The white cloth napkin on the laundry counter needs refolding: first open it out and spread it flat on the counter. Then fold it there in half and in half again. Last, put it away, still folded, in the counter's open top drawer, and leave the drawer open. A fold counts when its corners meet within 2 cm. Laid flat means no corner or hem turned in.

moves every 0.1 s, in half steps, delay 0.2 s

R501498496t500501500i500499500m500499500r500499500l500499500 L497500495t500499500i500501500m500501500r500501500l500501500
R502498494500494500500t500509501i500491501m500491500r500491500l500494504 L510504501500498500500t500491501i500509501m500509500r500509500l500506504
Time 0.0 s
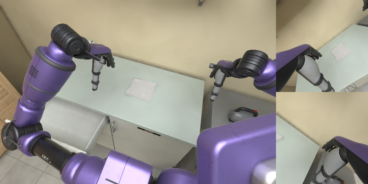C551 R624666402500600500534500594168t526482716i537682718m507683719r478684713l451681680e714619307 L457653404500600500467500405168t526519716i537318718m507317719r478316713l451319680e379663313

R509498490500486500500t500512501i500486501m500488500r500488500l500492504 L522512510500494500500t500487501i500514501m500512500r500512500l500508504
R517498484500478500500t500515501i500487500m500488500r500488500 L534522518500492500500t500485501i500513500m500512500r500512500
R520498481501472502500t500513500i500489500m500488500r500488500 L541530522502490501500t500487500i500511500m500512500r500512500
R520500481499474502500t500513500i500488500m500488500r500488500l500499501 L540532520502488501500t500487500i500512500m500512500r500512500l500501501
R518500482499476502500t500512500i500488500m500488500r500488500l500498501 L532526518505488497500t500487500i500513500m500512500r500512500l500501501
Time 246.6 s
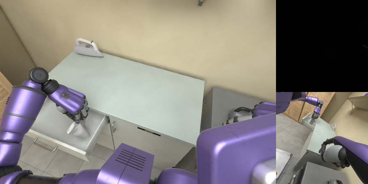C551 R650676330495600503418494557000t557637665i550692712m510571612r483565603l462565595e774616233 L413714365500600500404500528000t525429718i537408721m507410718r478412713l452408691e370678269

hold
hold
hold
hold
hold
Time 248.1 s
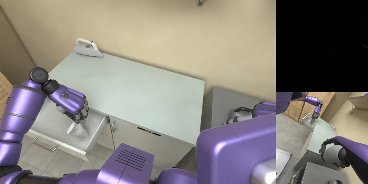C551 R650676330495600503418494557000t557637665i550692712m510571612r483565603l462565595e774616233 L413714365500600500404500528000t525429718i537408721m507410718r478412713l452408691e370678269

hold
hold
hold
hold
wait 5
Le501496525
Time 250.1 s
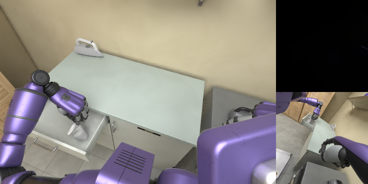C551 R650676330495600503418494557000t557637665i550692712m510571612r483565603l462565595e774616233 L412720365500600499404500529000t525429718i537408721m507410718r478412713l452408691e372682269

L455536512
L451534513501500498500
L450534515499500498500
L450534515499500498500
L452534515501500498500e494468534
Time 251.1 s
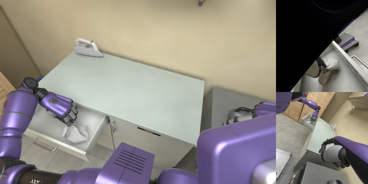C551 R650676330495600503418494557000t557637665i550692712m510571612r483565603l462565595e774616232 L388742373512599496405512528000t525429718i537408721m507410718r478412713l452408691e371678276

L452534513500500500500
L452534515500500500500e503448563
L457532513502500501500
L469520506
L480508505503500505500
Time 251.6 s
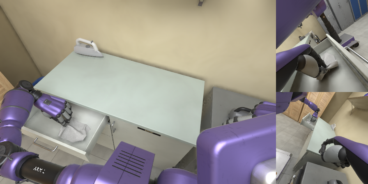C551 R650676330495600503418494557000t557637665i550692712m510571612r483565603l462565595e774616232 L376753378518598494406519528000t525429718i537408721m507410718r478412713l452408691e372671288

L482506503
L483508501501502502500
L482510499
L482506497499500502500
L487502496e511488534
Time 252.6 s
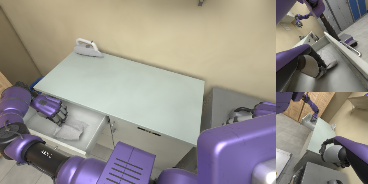C551 R650676330495600503418494557000t557637665i550692712m510571612r483565603l462565595e774616233 L366759381520598493406521528000t525429718i537408721m507410718r478412713l452408691e375662305

L494508498
L494508500
L494508500499500502500e524528540
L494506498e522520540
L499502498499500502500e518514530
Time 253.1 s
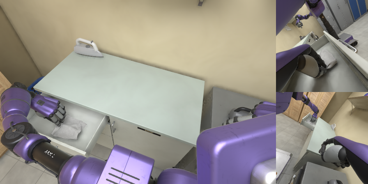C551 R650676330495600503418494557000t557637665i550692712m510571612r483565603l462565595e774616233 L362761382521598494407522528000t525429718i537408721m507410718r478412713l452408691e379669309

L504500495e512508518
hold
hold
L502498494t504475491i499517494m500504498r500499500l499499500
L499496496502500501500t503490495i500503498m500493500r500490501l498490501
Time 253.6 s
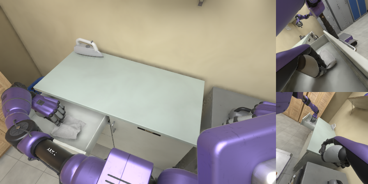C551 R650676330495600503418494557000t557637665i550692712m510571612r483565603l462565595e774616233 L361761383520598493406521528000t525429718i537408721m507410718r478412713l452408691e381669313

L497496495501500502500t501514500i500485500m500481501r500476501l500484500
L498498493t501523501i499477500m500471502r500471500l501479500
L497498495501500502500t500530502i499474499m500479501l501479499
L497498495t500517500m500489500r500490499l500484499
L497498495501500502500t500506499i500494499
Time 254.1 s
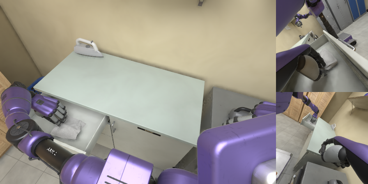C551 R650676330495600503418494557000t557637665i550692712m510571612r483565603l462565595e774616233 L360761383519598494406520528032t526446718i537390721m507386720r478385713l452388692e381669313

L497498495l500497500
L495498495501500504500m500499500
L497496495
L497496495
L497496495501498502500
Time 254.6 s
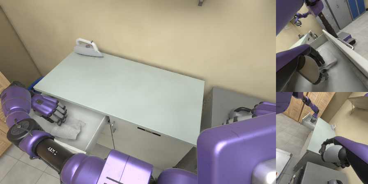C551 R650676330495600503418494557000t557637665i550692712m510571612r483565603l462565595e774616233 L358761384517598494406518529050t526456717i537380719m507380719r478379713l452376691e381669314

L497498495
L495498495501500504500
L485496500502500507500
L474496503503500511500
L470488504504500514500
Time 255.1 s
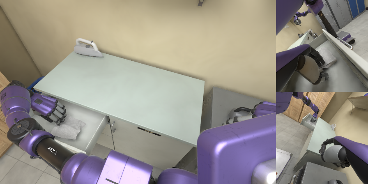C551 R650676330495600503418494557000t557637665i550692712m510571612r483565603l462565595e774616233 L355761385515599495405516528050t526456717i537380719m507380719r478379713l452376691e382669315

L474480503506498516500
L486470498504496514500e478456475
L501464490504496509500e476440476
L510462488503496503500e483432479
L514458487504494501500
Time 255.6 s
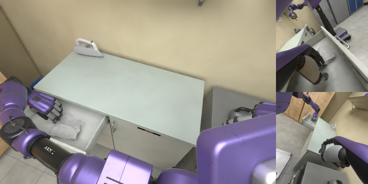C551 R650676330495600503418494557000t557637665i550692712m510571612r483565603l462565595e774616233 L348757388503600497404503527050t526456717i537380719m507380719r478379713l452376691e379662312

L520460487506490502500
L524456488506488502500
L531454486506484502500e497418482
L537456488504482501500
L541460487504482501500
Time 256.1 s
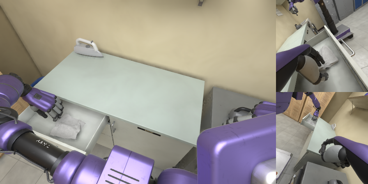C551 R650676330495600503418495557000t557637665i550692712m510571612r483565603l462565595e774616233 L352747386496600499402496518050t526456717i537380719m507380719r478379713l452376691e375632306

L539462488504482501500e500454471
L527472491502488499500e496490478
L512486495502496494500
hold
L499502498
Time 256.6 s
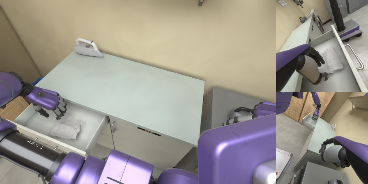C551 R650676330495600503418494557000t557637665i550692712m510571612r483565603l462565595e774616233 L361739384490600500401490502050t526456717i537380719m507380719r478379713l452376691e375610295

hold
L505502489500504494500
L508508479499508487500e489556509
L511518470497510482500e488570513
L514522465496514478500
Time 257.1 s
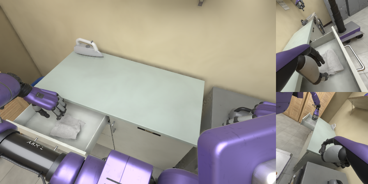C551 R650676330495600503418494557000t557637665i550692712m510571612r483565603l462565595e774616233 L361740383496600500400496504050t526456717i537380719m507380719r478379713l452376691e375612295

L515524461495516476500
L517526461493516473500
L516528459491518474500
L518530459492516477500
L517534461492512483500
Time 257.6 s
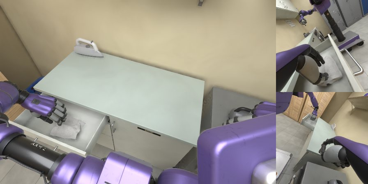C551 R650676330495600503418494557000t557637665i550692712m510571612r483565603l462565595e774616233 L366745374520598498404520517050t526456717i537380719m507380719r478379713l452376691e373626298

L517540463494508492500
L513544470
L510540478
L506530487
L502524492
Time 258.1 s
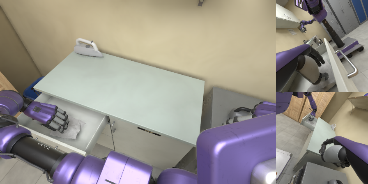C551 R650676330495600503418494557000t557637665i550692712m510571612r483565603l462565595e774616233 L371755365531595493408531524050t526456717i537380719m507380719r478379713l452376691e373637302

L501514496
hold
L499498496
hold
hold
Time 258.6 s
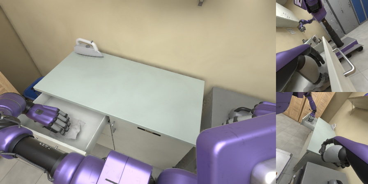C551 R650676330495600503418494557000t557637665i550692712m510571612r483565603l462565595e774616233 L371760365530595492408531524050t526456717i537380719m507380719r478379713l452376691e373640303

hold
hold
L501500496
hold
L501500496
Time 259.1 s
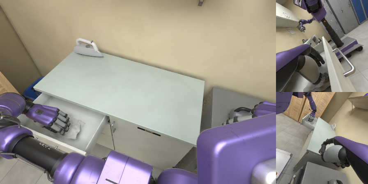C551 R650676330495600503418494557000t557637665i550692712m510571612r483565603l462565595e774616233 L371760364530595492408531524050t526456717i537380719m507380719r478379713l452376691e373639303

hold
hold
L501502496
L501504496
hold
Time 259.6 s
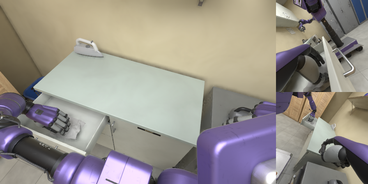C551 R650676330495600503418494557000t557637665i550692712m510571612r483565603l462565595e774616233 L371760364530595492408531524050t526456717i537380719m507380719r478379713l452376691e373639303

hold
hold
hold
L501502498
L501504498
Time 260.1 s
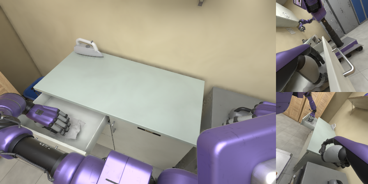C551 R650676330495600503418494557000t557637665i550692712m510571612r483565603l462565595e774616233 L371760364530595492408531524050t526456717i537380719m507380719r478379713l452376691e373640303

L501504498
hold
Lt500501501
hold
hold
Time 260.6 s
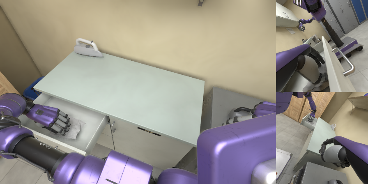C551 R650676330495600503418494557000t557637665i550692712m510571612r483565603l462565595e774616233 L371761364530595492408531524050t527456717i537380719m507380719r478379713l452376691e373640303

L496502505
L491500516
L490500522t499502500
L493500525
L493500525
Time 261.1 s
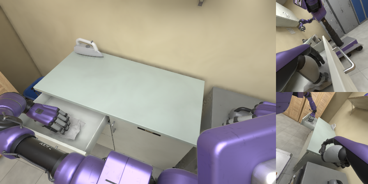C551 R650676330495600503418494557000t557637665i550692712m510571612r483565603l462565595e774616233 L370761367530595492408531524050t527456718i537380719m507380719r478379713l452376691e373643304

L493500525
L495502526
L495502526
L497500526t500499500
L497502526
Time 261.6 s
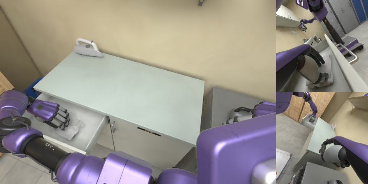C551 R650676330495600503418494557000t557637665i550692712m510571612r483565603l462565595e774616232 L368761375531595492408532524051t526457718i537380719m507380719r478379713l452376691e376654309

L497502526
L500502521
L503500511t500501500
hold
hold
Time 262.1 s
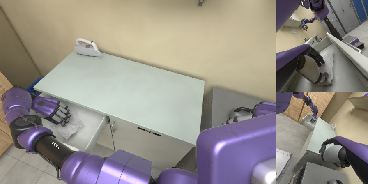C551 R650676330495600503418494557000t557637665i550692712m510571612r483565603l462565595e774616232 L367761382531595492408532524049t526455718i537380719m507380719r478379713l452376691e382665317

hold
L502498494500500500500
L501486496t500502500
L499466496502498501500
L489456495502494507500
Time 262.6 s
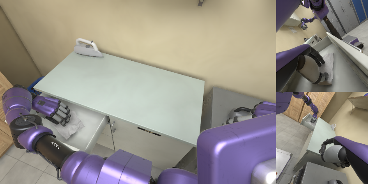C551 R650676330495600503418494557000t557637665i550692712m510571612r483565603l462565595e774616233 L367761382530595491408531524050t526456718i537380719m507380719r478379713l452376691e382665317

L477466493504488516500t500499500
L468482495505482520500
L464492494506480523500
L466492494507482519500
L473490494506484516500
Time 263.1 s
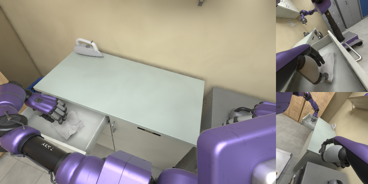C551 R650676330495600503418494557000t557637665i550692712m510571612r483565603l462565595e774616233 L361754383517598494403517515050t526456718i537380719m507380719r478379713l452376691e376650308

L476492497506488514500
L480496496505492510500
L487496496505494505500
hold
hold
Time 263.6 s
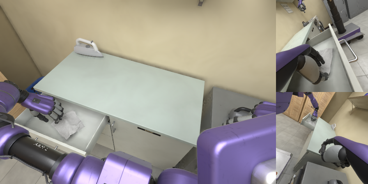C551 R650676330495600503418494557000t557637665i550692712m510571612r483565603l462565595e774616233 L353753383502600499400502503050t526456718i537380719m507380719r478379713l452376691e373634301

hold
L497518497500500500500
L493536496499498502500
L495546496
L497540495
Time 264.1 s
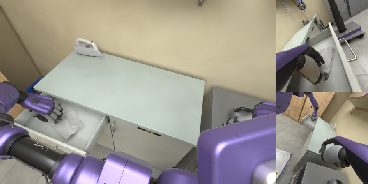C551 R650676330495600503418494557000t557637665i550692712m510571612r483565603l462565595e774616233 L352755383502600500400502502050t526456718i537380719m507380719r478379713l452376691e373633301

L499528496501498502500
L501518496
L499508496
hold
hold
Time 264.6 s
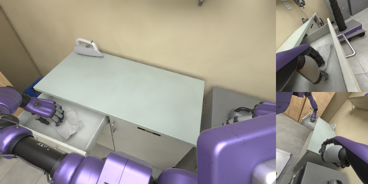C551 R650676330495600503418494557000t557637665i550692712m510571612r483565603l462565595e774616233 L351764383501600500400501500050t526456718i537380719m507380719r478379713l452376691e373639303

hold
Lt500495500i500505500m500505500r500505500l500505500
hold
Li500505500m500505500r500505500l500505500
L501502496t500496500i500505500m500505500r500505500l500505500
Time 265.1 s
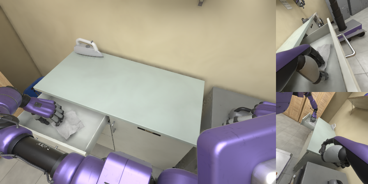C551 R650676330495600503418494557000t557637665i550692712m510571612r483565603l462565595e774616233 L351764383501600500400501500045t526454718i537382719m507382719r478382713l452379691e373639303

Li500505500m500505500r500505500l500505500
Lt500496500i500505500m500505500r500505500l500505500
Lt500496500i500505500m500505500r500505500l500505500
Lt500496500i500505500m500505500r500505500l500505500
Lt500496500i500505500m500505500r500505500l500505500
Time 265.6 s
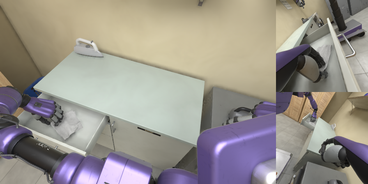C551 R650676330495600503418494557000t557637665i550692712m510571612r483565603l462565595e774616233 L351764383501600500400501500031t527448718i537390719m507390719r478390713l452386691e373639303

Lt499496500i500505500m500505500r500505500l500505500
Lt499496500i500505500m500505500r500505500l500505500
Lt500496500i500505500m500505500r500505500l500505500
Lt500495500i500505500m500505500r500505500l500505500
Lt500495500i500505500m500505500r500505500l500505500
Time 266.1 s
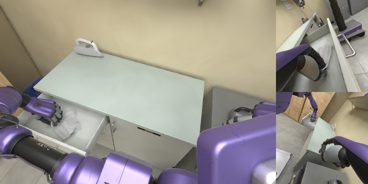C551 R650676330495600503418494557000t557637665i550692712m510571612r483565603l462565595e774616233 L351764383501600500400501500017t526441718i537398719m507398719r478398713l452395691e373639303

Lt500495500i500505500m500505500r500505500l500505500
Lt500495500i500505500m500505500r500505500l500505500
Lt500495500i500505500m500505500r500505500l500505500
Lt500495500i500505500m500505500r500505500l501505500
Lt500495500i500505500m500505500r500505500l501505500
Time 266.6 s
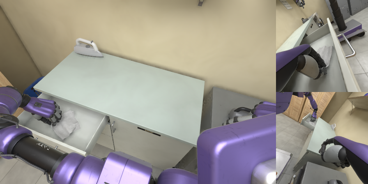C551 R650676330495600503418494557000t557637665i550692712m510571612r483565603l462565595e774616233 L351764383501600500400501500002t527434718i537406719m507406720r478406713l451403691e373639303

Lt500494500i500505500m500505500
Lt500497499i500503499m500501499
Lt501486496i499508497m500504498
Lt502476492i499514495m500507497
Lt503469489i498518493m500509496
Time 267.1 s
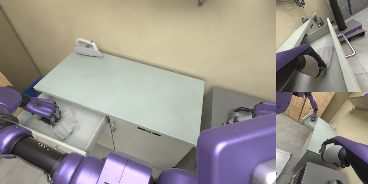C551 R650676330495600503418494557000t557637665i550692712m510571612r483565603l462565595e774616233 L351764383501600500400501500000t526433719i537409720m507411720r478412713l452409691e373638302

hold
hold
L505482495500502500500
L511460497500504500500
L515440500
L517428499502504501500
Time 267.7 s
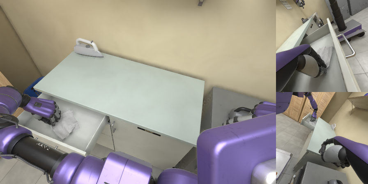C551 R650676330495600503418494557000t557637665i550692712m510571612r483565603l462565595e774616233 L351763383501600500400501501000t526431718i536409720m506413719r478412713l452409691e373638302

L516424501501508502500e497482489
L515424500499508502500
L514426502499510502500
L514426502501512504500
L513426504501512504500
